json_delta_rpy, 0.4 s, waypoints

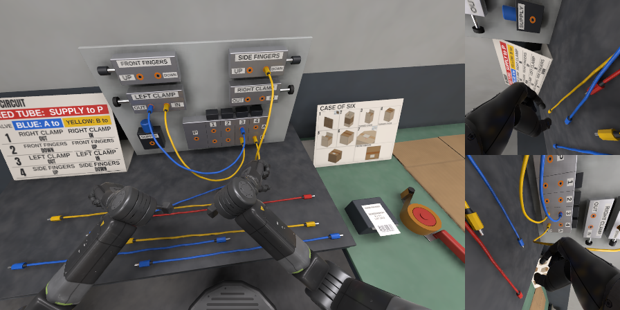R 415 -105 107, 19 -68 -70, 98 21 6, 11, tips 15 28 125, 15 65 125, 6 44 74, -10 40 66, -21 39 60. L 319 371 99, -22 67 -71, -93 -36 -5, 11, tips 15 -28 125, 15 -65 126, 6 -44 74, -10 -40 66, -22 -39 59. Base. Head 0 48. Camera 70 2 619, 67 0 -74, 0 -100 0

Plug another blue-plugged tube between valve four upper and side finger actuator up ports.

{"right": {"position": {"x": 1.9, "y": -4.3, "z": -1.3}, "rotation": {"roll": -0.1, "pitch": 0.0, "yaw": 0.3}, "thumb": {"thumb_x": -0.1, "thumb_y": -0.3, "thumb_z": -0.7}, "index": {"index_x": -0.3, "index_y": 0.1, "index_z": -0.1}, "middle": {"middle_x": -0.2, "middle_y": 0.1, "middle_z": -0.8}, "ring": {"ring_x": -0.1, "ring_y": 0.0, "ring_z": -0.5}, "little": {"little_x": -0.3, "little_y": -0.2, "little_z": -0.3}}, "left": {"position": {"x": 1.8, "y": -4.2, "z": 1.1}, "grip": 0.12, "thumb": {"thumb_x": -0.1, "thumb_y": 0.2, "thumb_z": 0.2}, "index": {"index_x": -0.6, "index_y": -0.2, "index_z": 0.2}, "middle": {"middle_x": -0.2, "middle_y": 0.0, "middle_z": 0.4}, "ring": {"ring_x": 0.3, "ring_y": 0.2, "ring_z": 0.1}, "little": {"little_x": 0.1, "little_y": -0.1, "little_z": 0.8}}, "base": {"forward": -10.6, "left": 22.9, "turn_left": -0.2}}
